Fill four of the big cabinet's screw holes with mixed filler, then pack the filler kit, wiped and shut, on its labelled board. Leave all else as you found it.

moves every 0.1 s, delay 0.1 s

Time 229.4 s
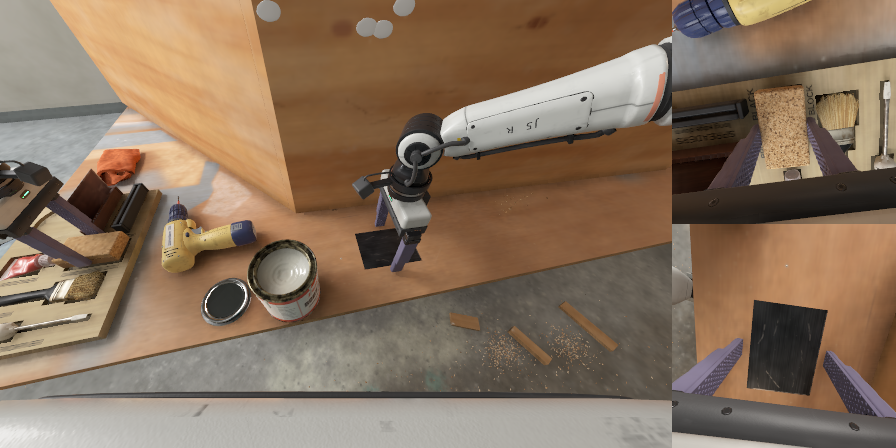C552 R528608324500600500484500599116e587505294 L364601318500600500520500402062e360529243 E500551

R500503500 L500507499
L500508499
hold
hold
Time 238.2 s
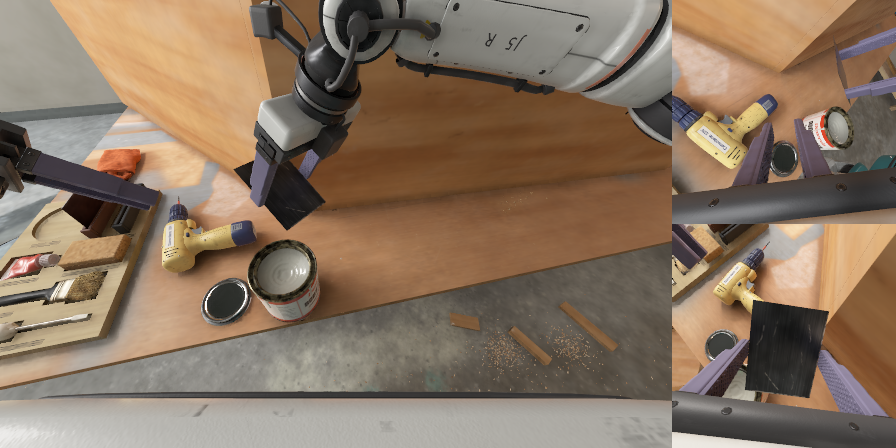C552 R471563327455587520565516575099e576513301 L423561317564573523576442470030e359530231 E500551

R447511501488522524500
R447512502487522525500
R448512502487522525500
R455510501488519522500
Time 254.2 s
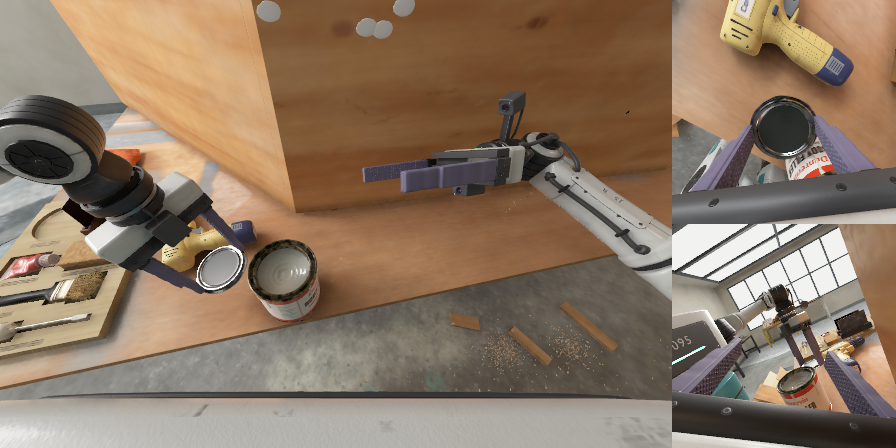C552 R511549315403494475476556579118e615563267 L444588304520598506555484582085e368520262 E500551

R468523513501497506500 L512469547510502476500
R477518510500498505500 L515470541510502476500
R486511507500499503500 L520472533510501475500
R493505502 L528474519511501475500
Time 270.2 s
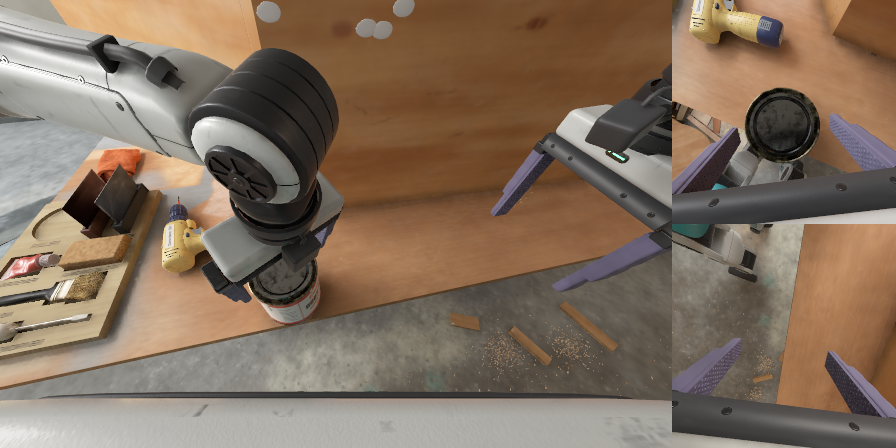C552 R570567297503600501480500598121e628522258 L477577295482596521575499566128e416507299 E500551

hold
hold
L498511500
L496522500499500499500
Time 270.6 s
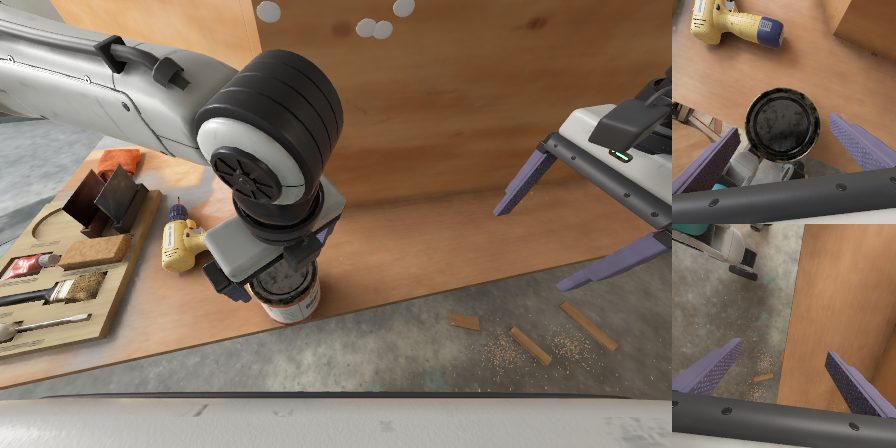C552 R570567297503600501480500598121e628522258 L477577295481596521575500566128e417507300 E500551

L495523502
L496520503500500500500
L497518503
L497516503
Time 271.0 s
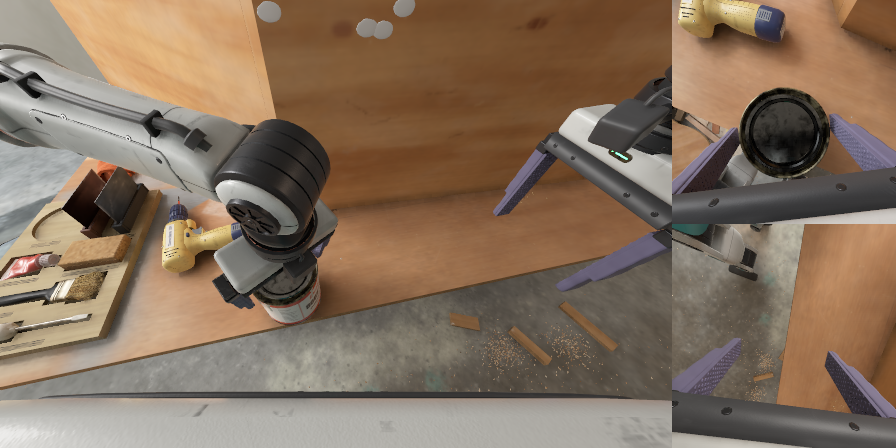C552 R570567297503600501480500598121e628522258 L475587296482596520575500566128e415512301 E500551

L498512503
L498508502
hold
hold
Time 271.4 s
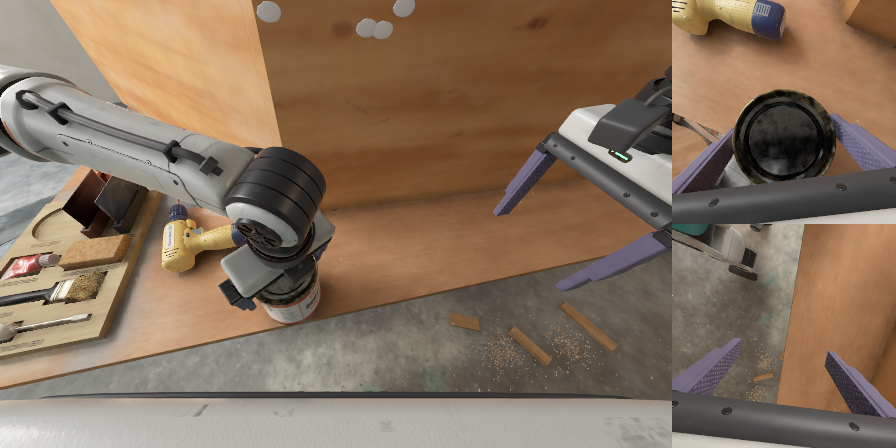C552 R570567297503600501480500598121e628522258 L474592297482596520575500566128e414516301 E500551

hold
L500500500500500500460
L500500500500500500460
L500500500500500500460
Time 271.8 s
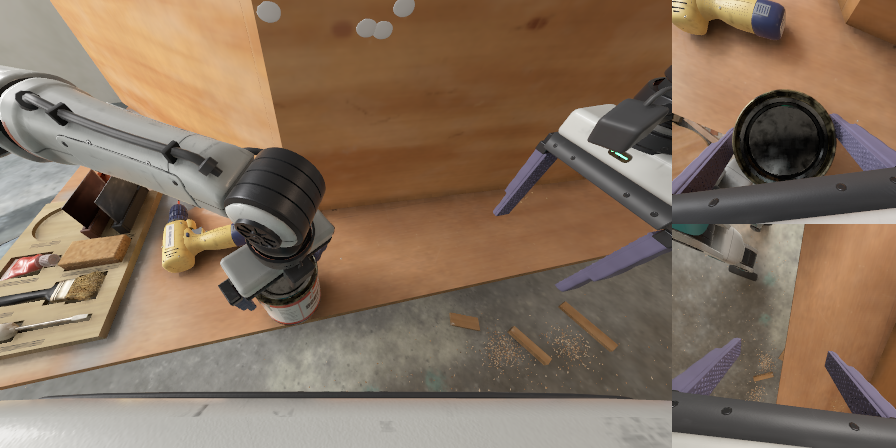C552 R570567297503600501480500598121e628522258 L474592297482596520575500566128e414516301 E500551

hold
L500500500500500500460
L500500500500500500490
L500500500500500500490
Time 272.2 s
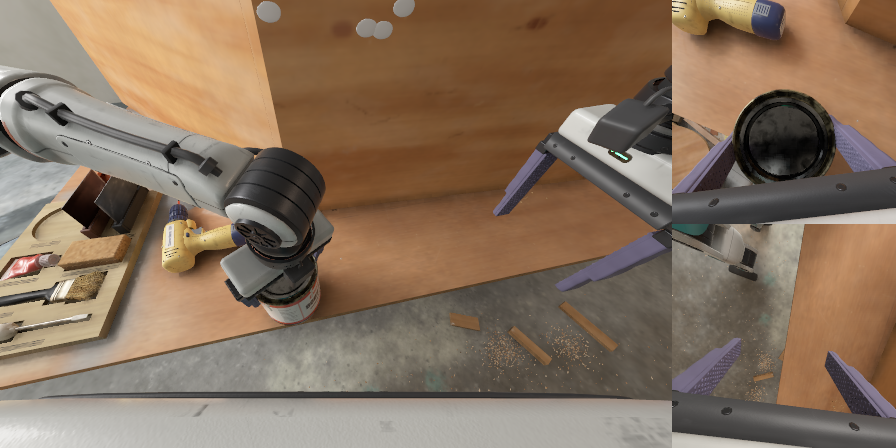C552 R570567297503600501480500598121e628522258 L474592297482596520575500566113e414516301 E500551

L500500500500500500490
hold
hold
hold
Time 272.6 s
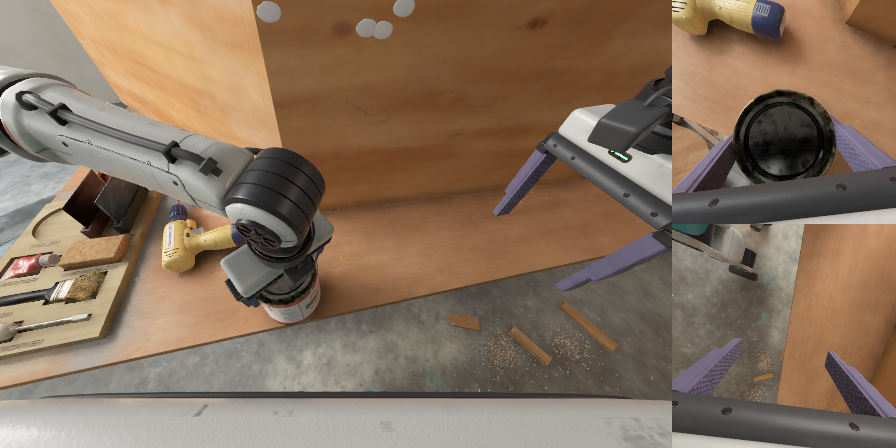C552 R570567297503600501480500598121e628522258 L474592297482596520575500566113e414516301 E500551

hold
L500495500
L500489500
L498477501
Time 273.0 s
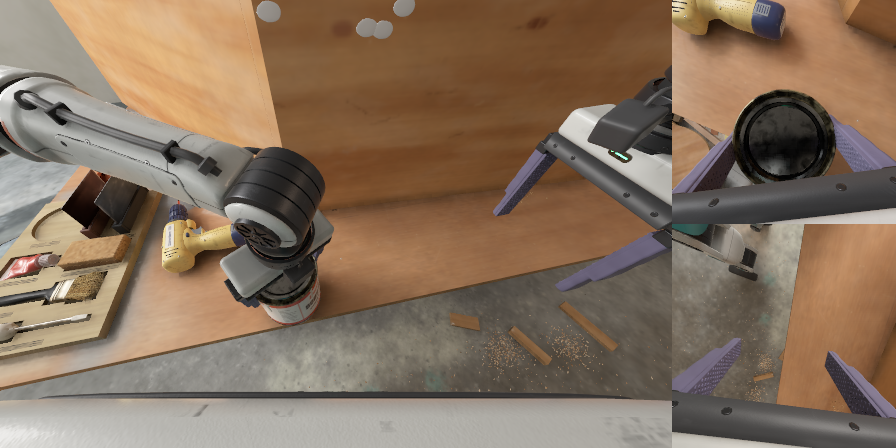C552 R570567297503600501480500598121e628522258 L474592296482596520575501566112e414516301 E500551

L494468502501501500500
L484463504501504500500
L472464507501507500500
L464467510500508500500
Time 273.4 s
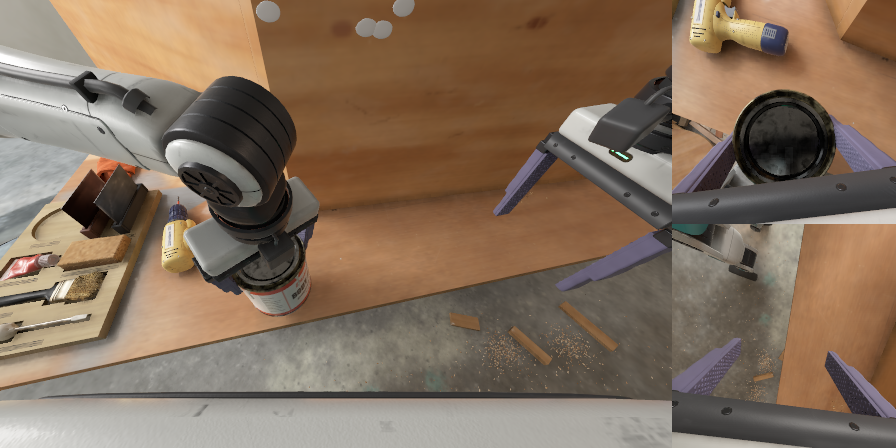C552 R570567297503600501480500598121e628522258 L468579298483596521578500563113e408510297 E500551

L459469511500509500500
L457468511501510500500e453499463
L457468511501509501500e458500462
L458469511501509501500e464504463
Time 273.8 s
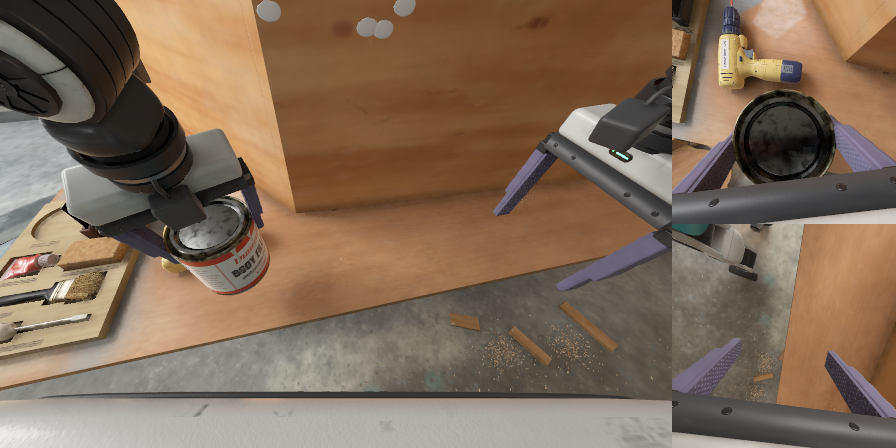C552 R570566297503600501480500598121e628522258 L450566303487596523586500550113e387509284 E500551

L457470511500509500500e468506462
L456473512500508500500e472508463
L455477512501508501500e476510465
L454483513501508501500e481512468
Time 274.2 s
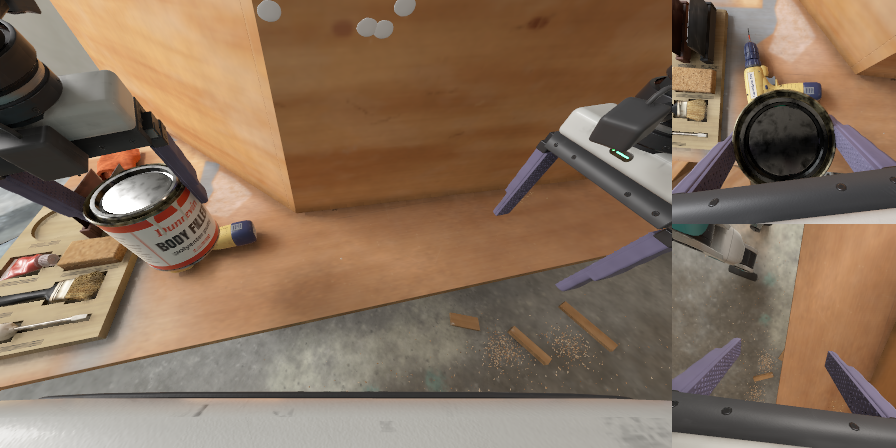C552 R570566297503600501480500598121e628522258 L430556308491597524593499538113e372513266 E500551

L453487514501507501500e483513469
L451490514500506501500
L451492514500506500500
L451493514501506500500
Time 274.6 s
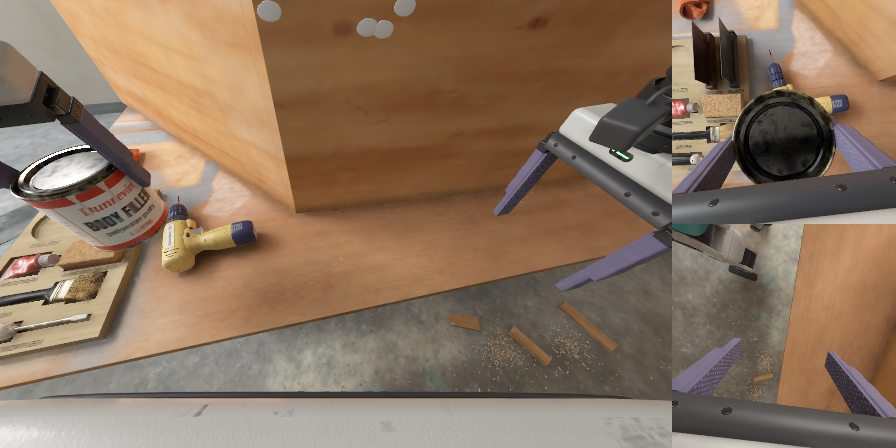C552 R570566297503600501480500598121e628522258 L408552315493597525596500527113e364519253 E500551

L450492514501505501500
L451492514501505501500
L452493515501504500500
L451494516
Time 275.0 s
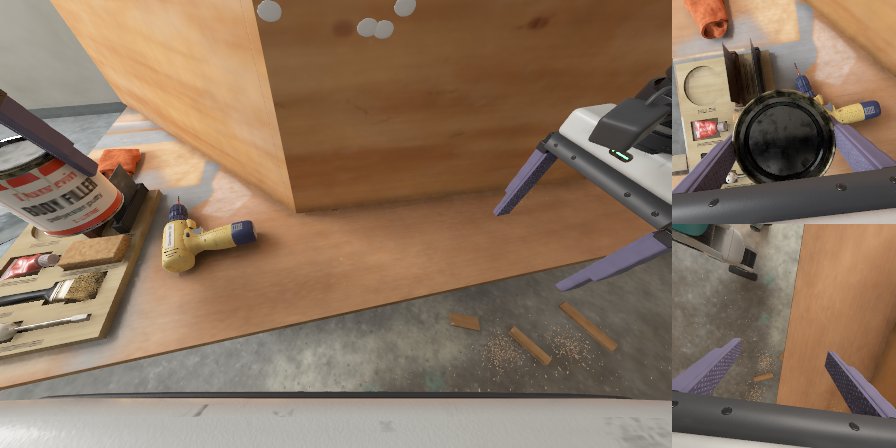C552 R570566297503600501480500598121e628522258 L385551321496596526598499518113e361523244 E500551

L451495517501499501500
L452496518501496501500
L453497518501494501500
L453499519501492501500e504493513
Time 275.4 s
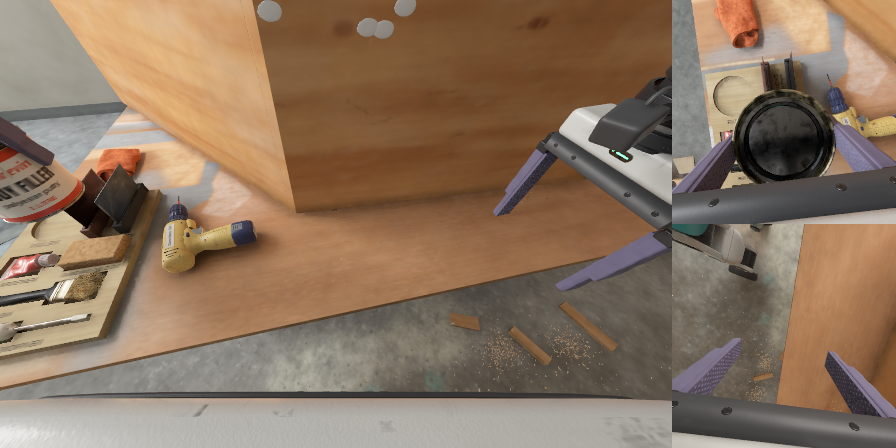C552 R570566297503600501480500598121e628522258 L362552328495596526598499521113e361524245 E500551

L454501519501490501500e505492516
L457505518501488501500e506495518
L462511517501487501500e506496520
L466518517500485502500e507499519
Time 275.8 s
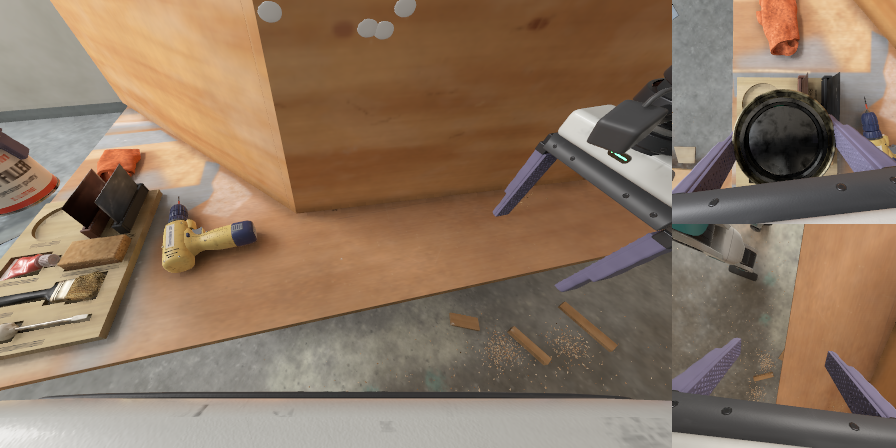C552 R570567297504600501480500598121e628522258 L341556336491597525593499537113e363522251 E500551

L471523516501484502500e506501519
L475529515501484501500e507504517
L478530513501484501500e507505520
L485530510500488501500e507507514
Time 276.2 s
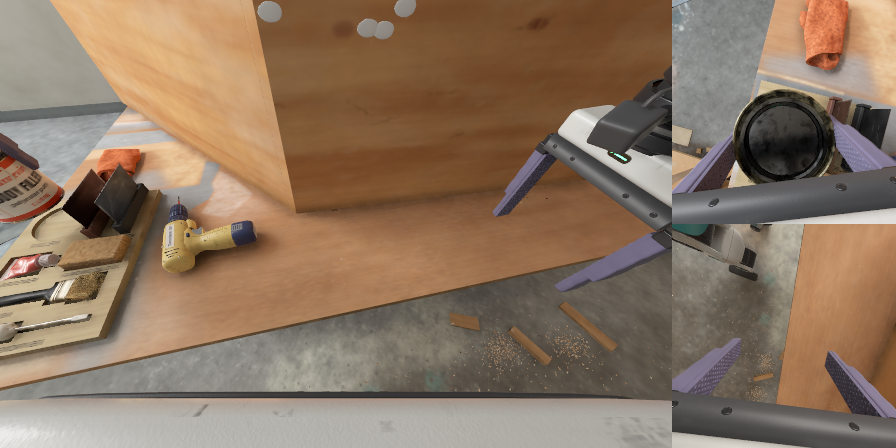C552 R570567297504600501480500598121e629522258 L327570341485596522581500558113e366523259 E500551

L493528507500493501500e504508510
L499520505501496501500e501507503
L503511503e499504500
Re500497499 L503502500500500500500e500501501
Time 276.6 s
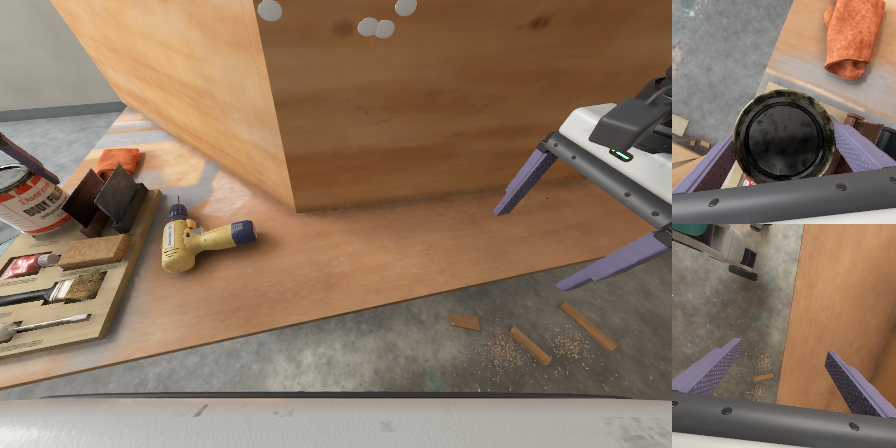C552 R570566297504600501480500598121e629522258 L323583344482596520575500567113e368527262 E500551

Le501499502
hold
hold
L502494500
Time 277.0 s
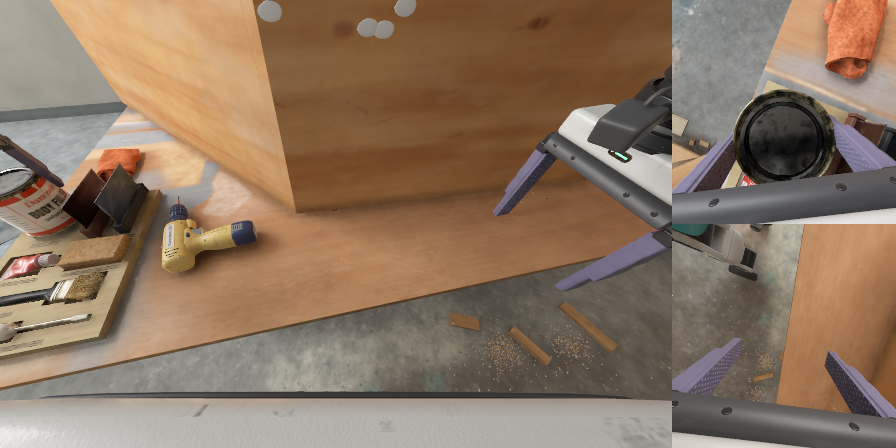C552 R570566297504600501480500598121e628522258 L323585344482596520575500566113e368527263 E500551

hold
L502496499
L503501499501501501500
L503503500
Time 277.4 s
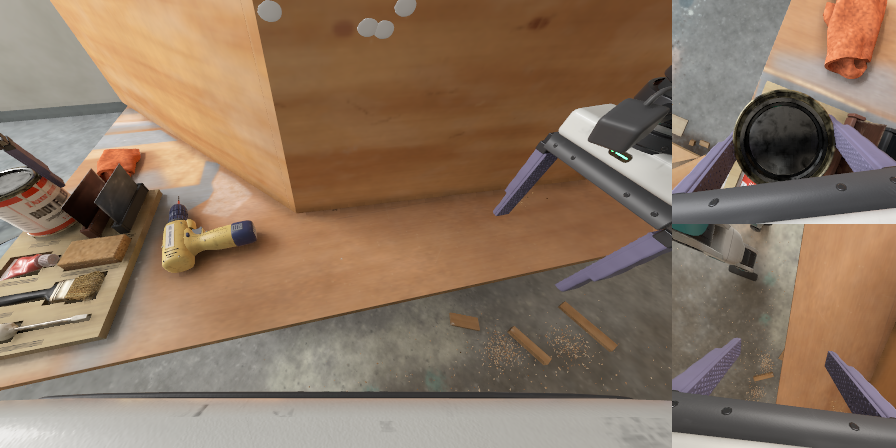C552 R570566297504600501480500598121e628522258 L323586344482596520575500566113e368528263 E500551

L502502499
L502501499
L502502499
hold
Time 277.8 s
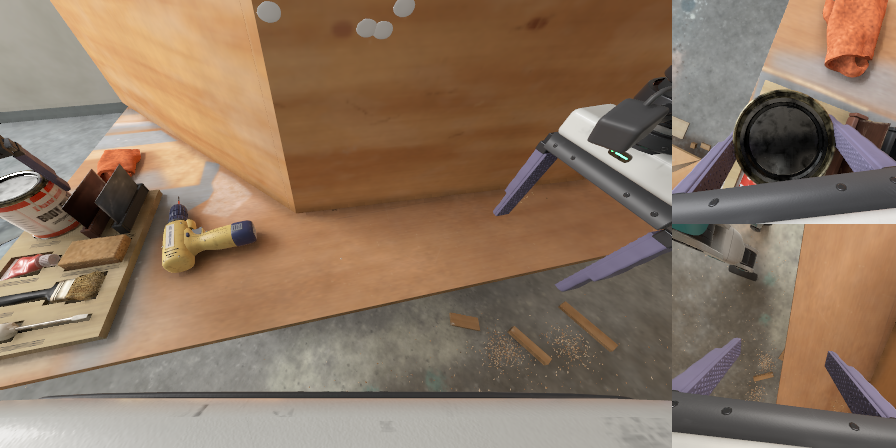C552 R570567297503600501480500598121e628522258 L324588344480596521575501566113e366529262 E500551

hold
hold
L499498501
L499496501
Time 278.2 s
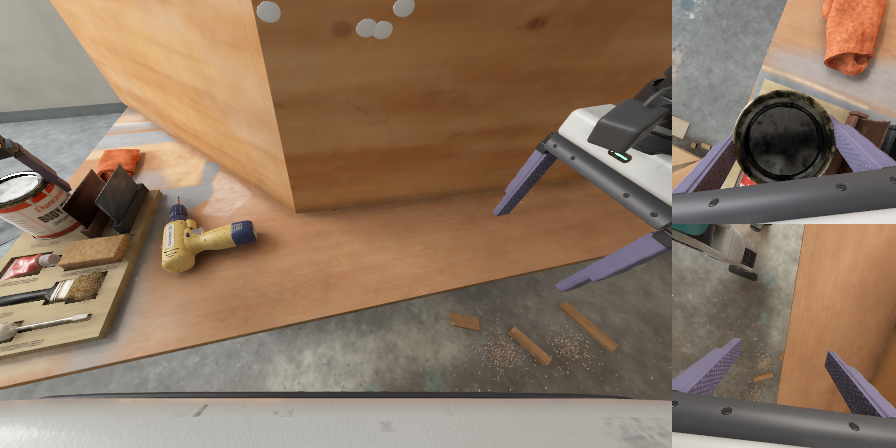C552 R570567297503600501480500598121e628522258 L324588344481596520576501565113e366529262 E500551

L498496501
L497496502
L497497501
L498497499
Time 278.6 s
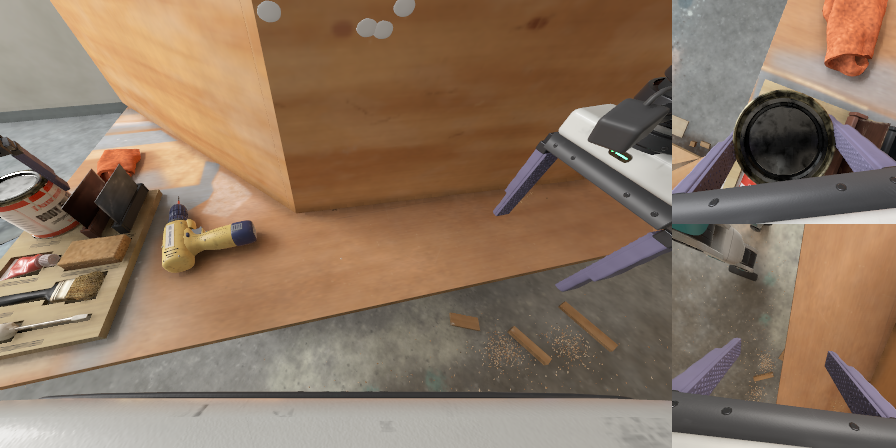C552 R570566297503600501480500598121e628522258 L323587345482596520576501566113e367529263 E500551

L499498498
L500497497
L501498496
L502497497
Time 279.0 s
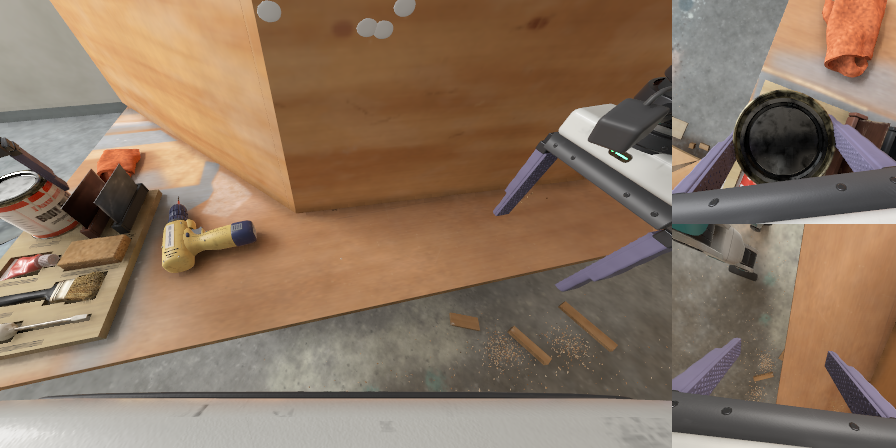C552 R570566297503600501480500598121e628522258 L324587344481596521575500566112e367529261 E500551

L503497498
L503497499
L503497500
L503496502
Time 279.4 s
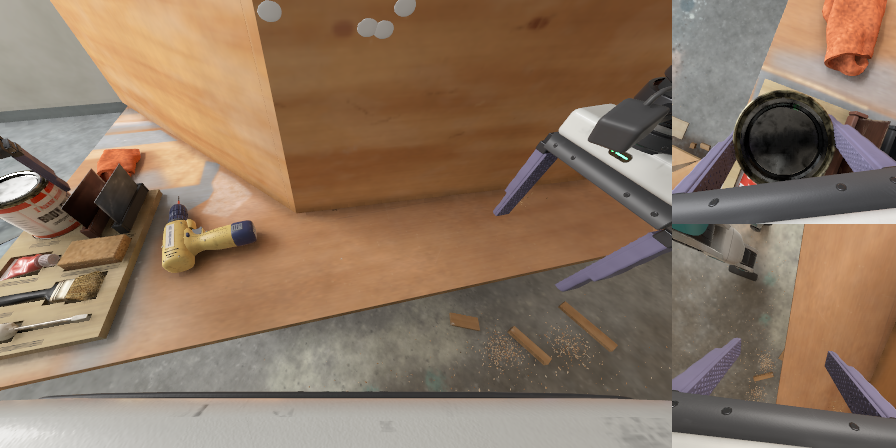C552 R570566297503600501480500598121e628522258 L324588344481596521575501566112e366529260 E500551

L502496503
L501496504
L500496504
L499496504
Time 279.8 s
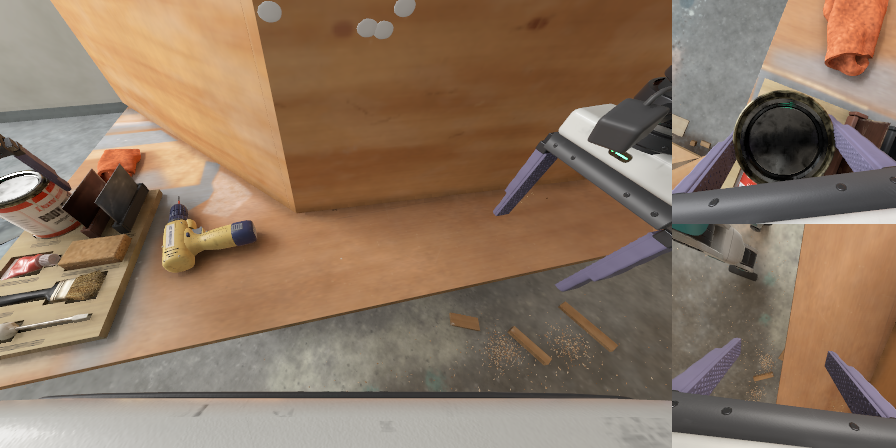C552 R570566297503600501480500598121e628522258 L324588344481596520575501566112e367529263 E500551

L498496503
L498497502
L499498500
L501500499
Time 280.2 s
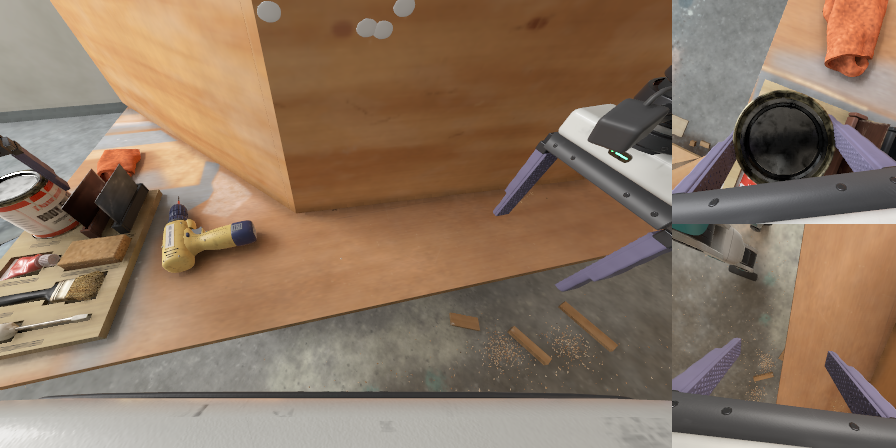C552 R570567297503600501480500598121e628522258 L324587345482596520575501566112e367529263 E500551

L501501500
L501502500
hold
hold
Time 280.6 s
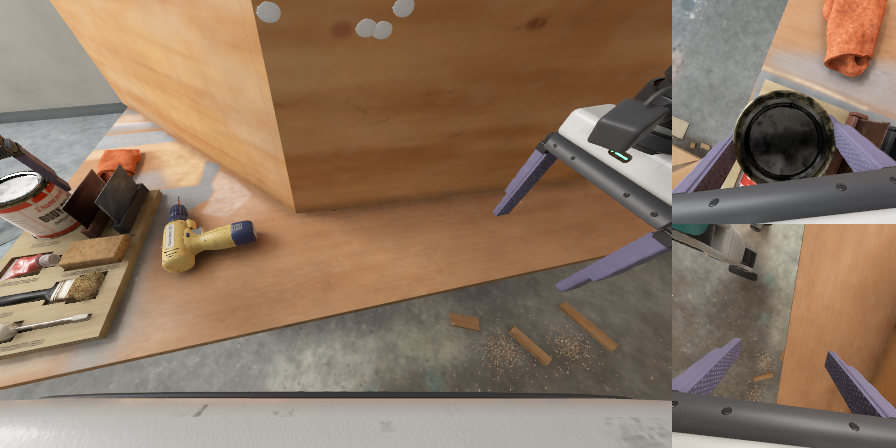C552 R570567297503600501480500598121e628522258 L324588344480596521575501566112e366529262 E500551

hold
L500492500
L501485499
L504483498
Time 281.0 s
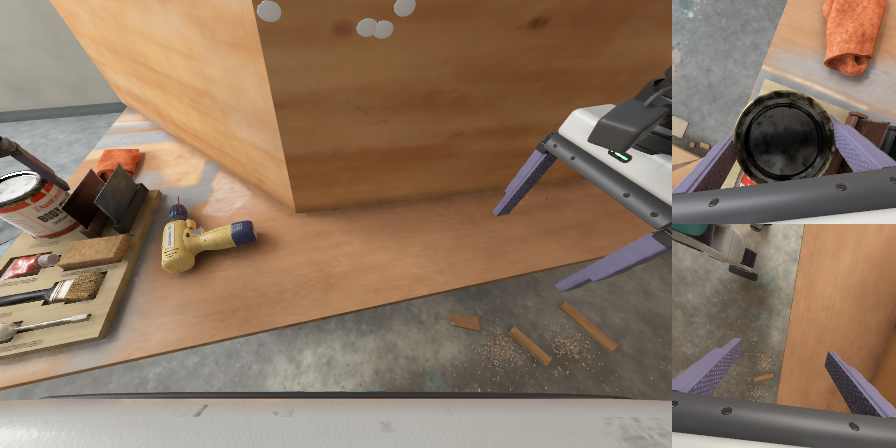C552 R570566297504600501480500598121e629522257 L324587344482596520575500566112e367529261 E500551

L506486497
hold
hold
L501495499
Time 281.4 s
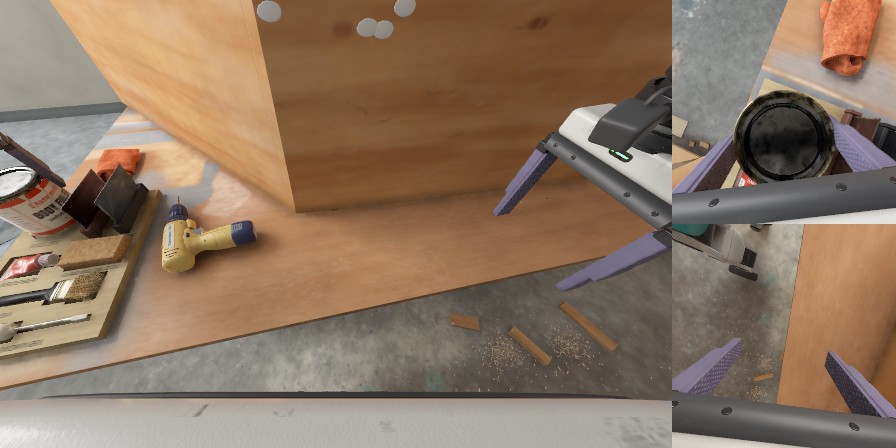C552 R570566297504600501480500598121e628522258 L325584343482596521575500566112e366528260 E500551

hold
hold
L501495499499500500500
L501496500498500499500
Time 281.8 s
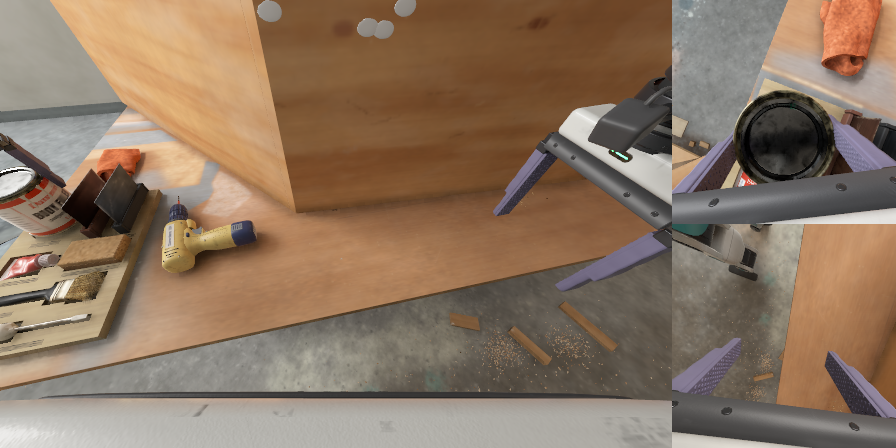C552 R570566297504600501480500598121e628522258 L325584343482596521575500566112e366528260 E500551

L501498500499500498500
L501500500499500499500
L500502499
L501502499
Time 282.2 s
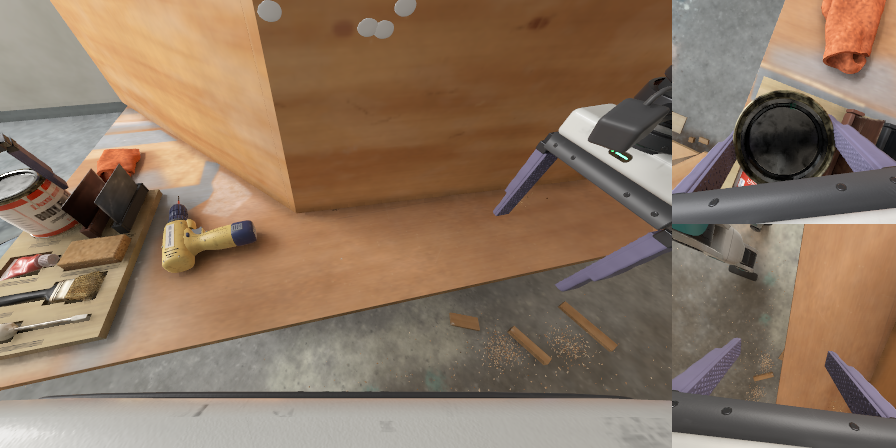C552 R570566297504600501480500598121e628522258 L325587344484597518575500566112e368528264 E500551

L501500499
L501498499
hold
hold
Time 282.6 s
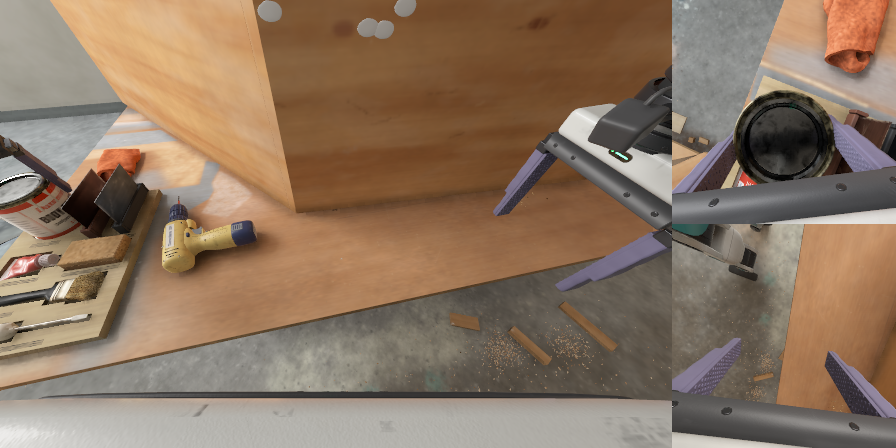C552 R570566297504600501480500598121e628522258 L325589344484597518575500566112e368529264 E500551

hold
L501500499500500500516
hold
hold
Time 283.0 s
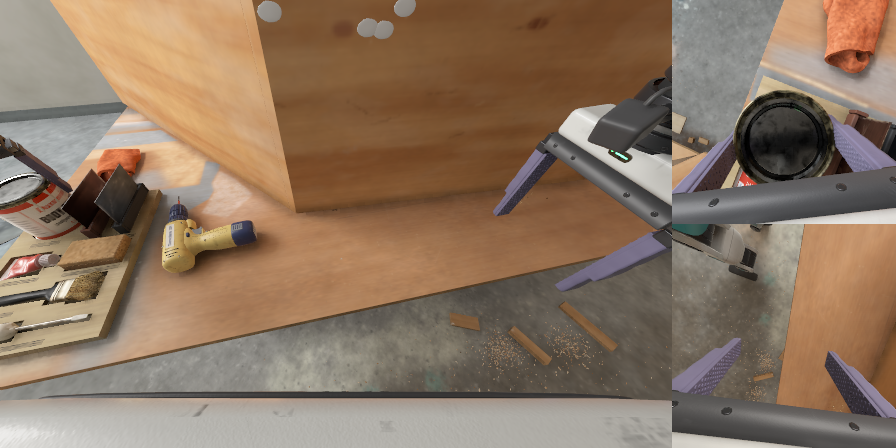C552 R570566297503600501480500598121e628522258 L324589344484597518575500566112e368529264 E500551

hold
hold
L499501499500499500500
hold
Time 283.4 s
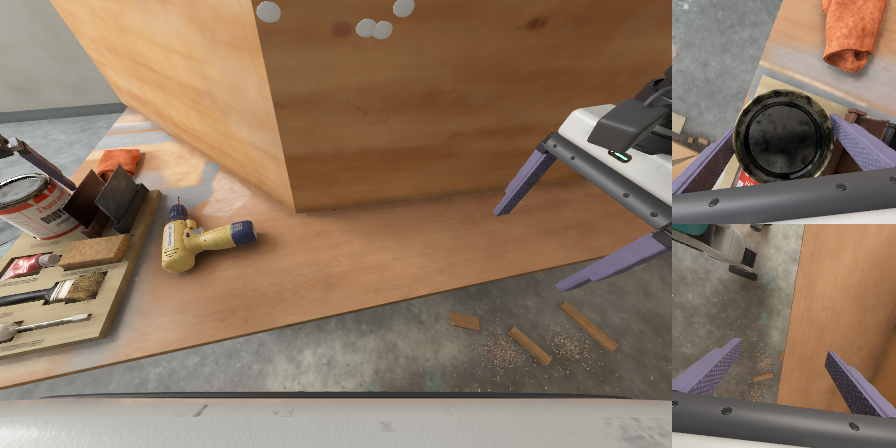C552 R570567297503600501480500598121e628522258 L325588344484597518575500566128e368529264 E500551

hold
hold
hold
L500498500
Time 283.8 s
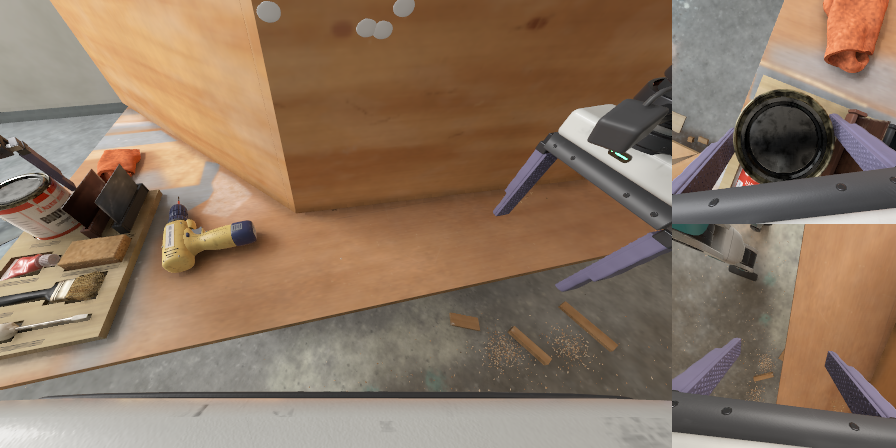C552 R570567297503600501480500598121e628522258 L325588344484597518575500566128e368529264 E500551

L500485500e501492502
L500470500e502486504
L502459499e503484504
L503454497e504483502
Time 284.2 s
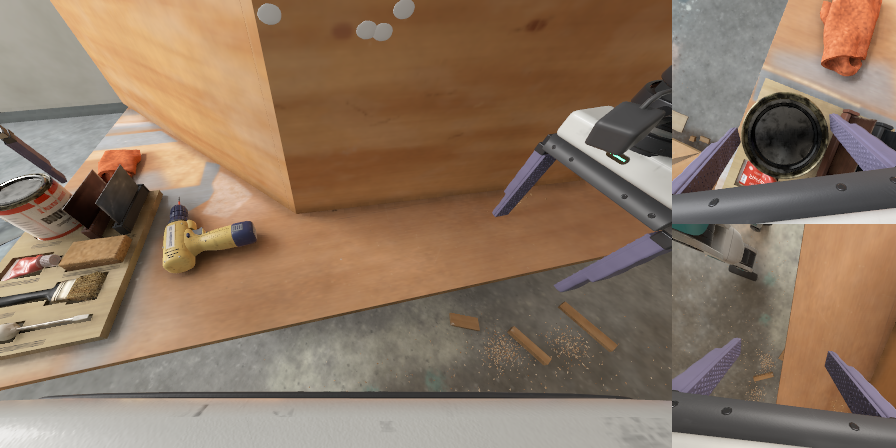C552 R570567297503600501480500598121e628522258 L325580344484597518575500566128e368526265 E500551

L504454494
L506457493
L505468495
L504480497
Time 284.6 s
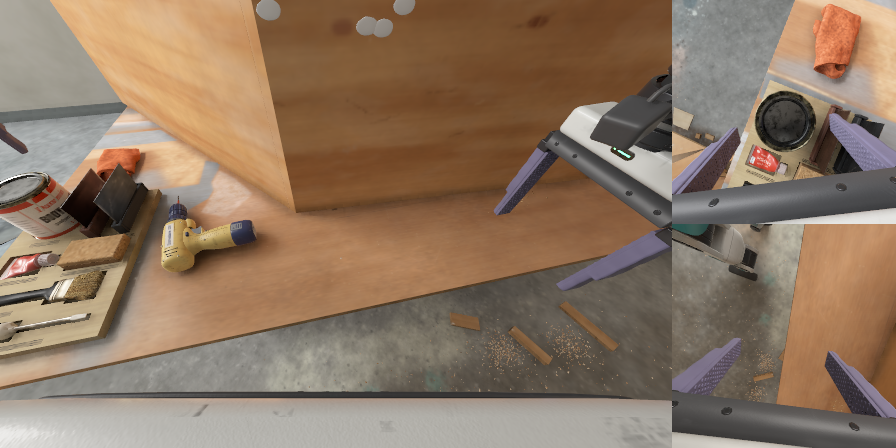C552 R570566297503600501480500598121e628521258 L327559341484597518575500566128e369518265 E500551

L502491498
hold
hold
hold
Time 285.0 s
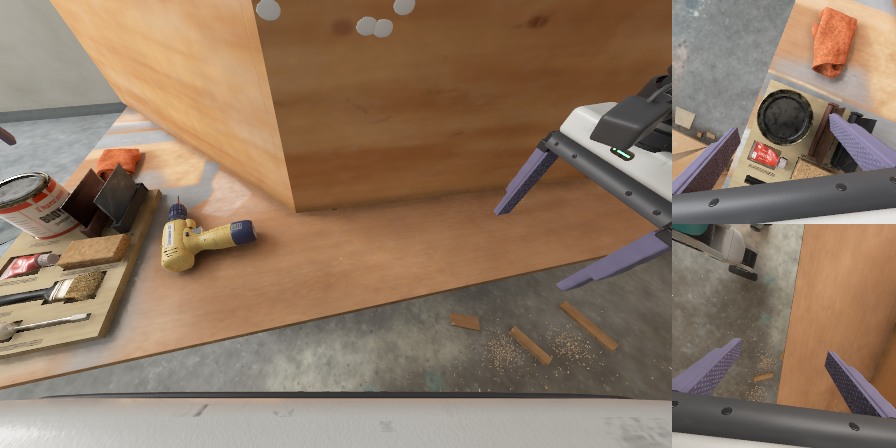C552 R570566297503600501480500598121e628521258 L327556341484597518575500566128e370516265 E500551

hold
hold
hold
hold
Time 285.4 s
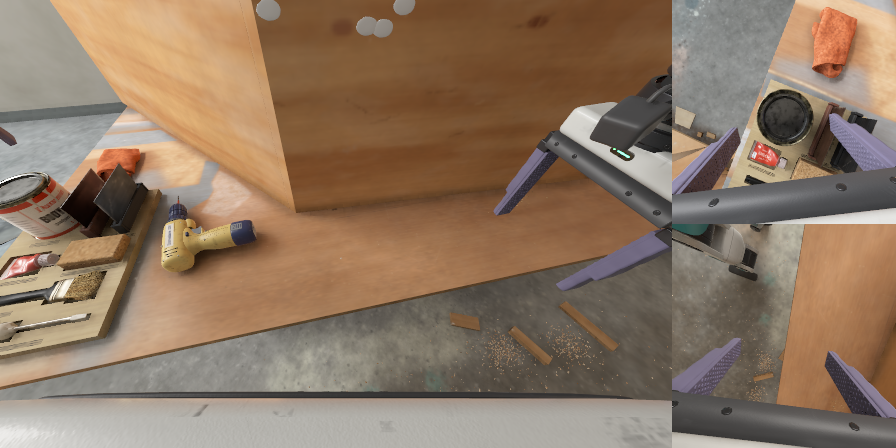C552 R570566297503600501480500598121e628521258 L327556341484597518575500566128e370516265 E500551

hold
hold
hold
hold
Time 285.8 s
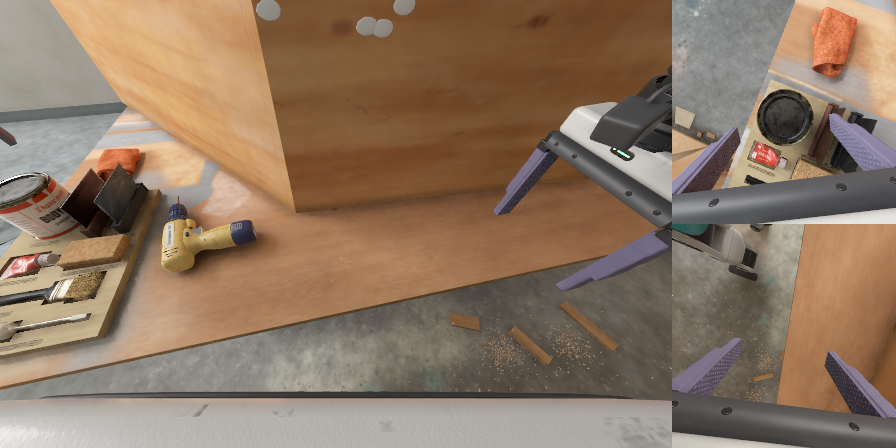C552 R570566297503600501480500598121e628521258 L327556341484597518575500566128e370516265 E500551

hold
hold
hold
hold
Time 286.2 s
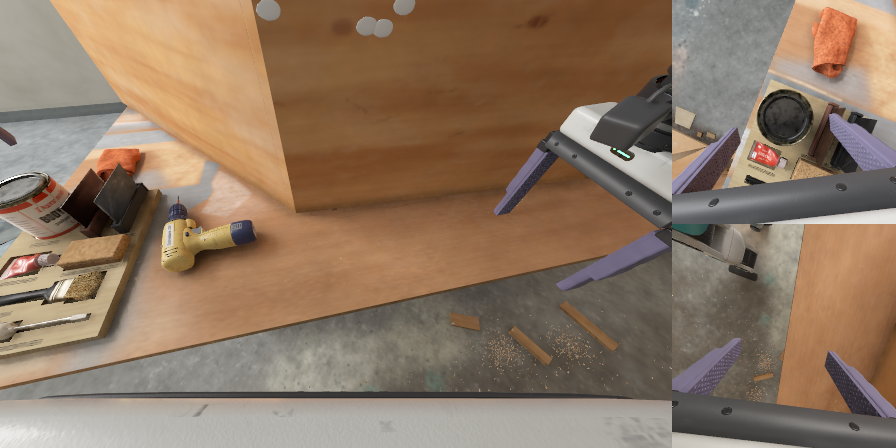C552 R570566297503600501480500598121e628521258 L327556341484597518575500566128e370516265 E500551

done
